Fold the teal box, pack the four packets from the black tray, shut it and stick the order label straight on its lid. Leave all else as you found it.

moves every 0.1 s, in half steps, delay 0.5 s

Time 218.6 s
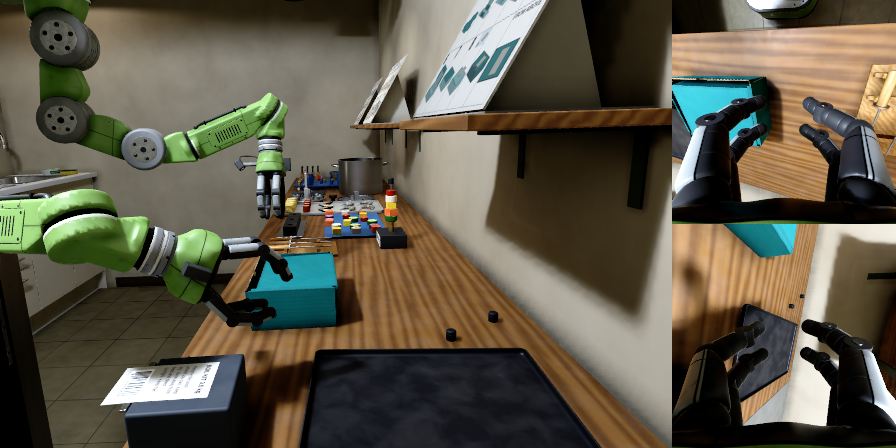C512 R469552395581548535544412519039t518472646i518528646m482528646r482472646e345521409 L457548515501596474504526596039t518528646i518472646m482472646r482527647e383507515

R501500502 B479509456
B487505472
hold
hold
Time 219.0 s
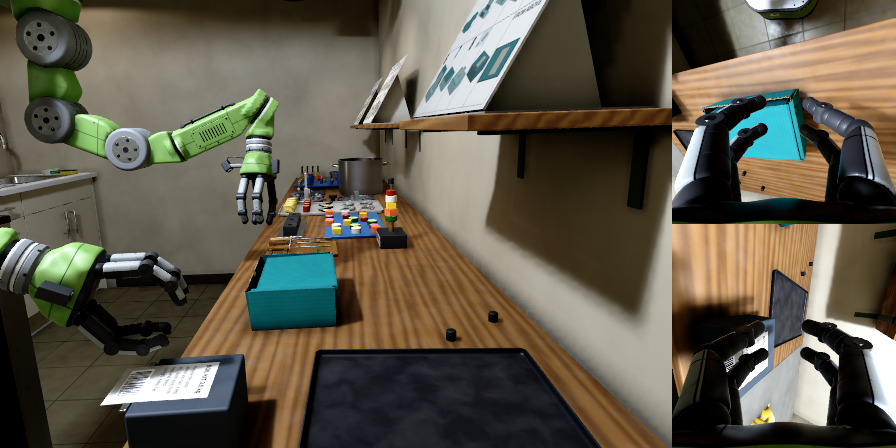C512 R438551374586547518546412510039t518472646i518528646m482528646r482472646e321521413 L451547495496597474524526594039t518528646i518472646m482472646r482527647e380507510

hold
hold
hold
hold
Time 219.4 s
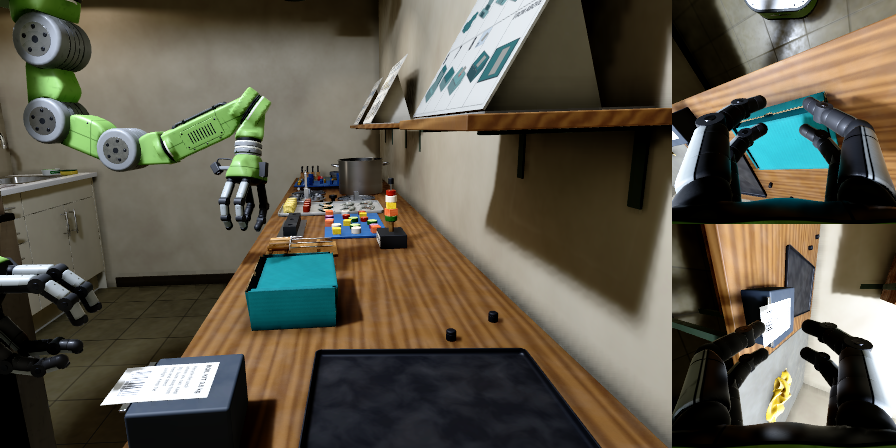C512 R421551367588547508547412505039t518472646i518528646m482528646r482472646e311521416 L447547485493596475534526590039t518528646i518472646m482472646r482527647e379507508

hold
hold
hold
R502508499
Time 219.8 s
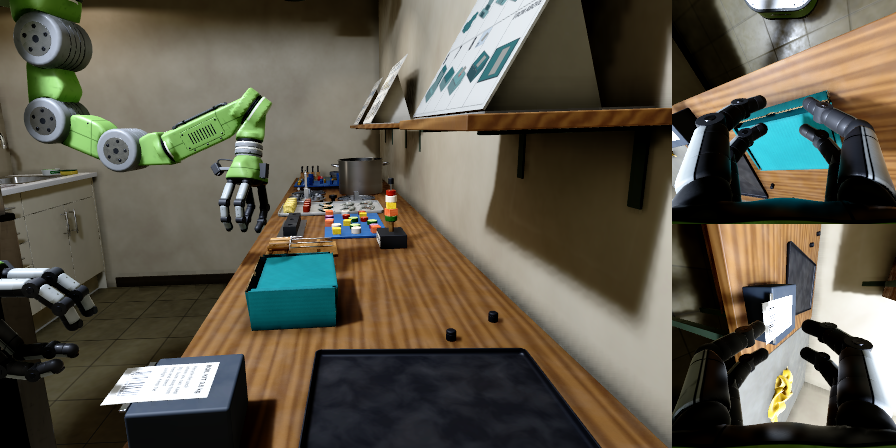C512 R422552366588548508547412504039t518472646i518528646m482528646r482472646e311521416 L448548484492597475534526590039t518528646i518472646m482472646r482527647e379507508

R514542499501502494500
R530576499500502490500t500502500i500498500m500498500r500502500
R539578497500502490500i500496499m500496499r500504499
R542554498499502493500t500507499i500490498m500490498r500510498
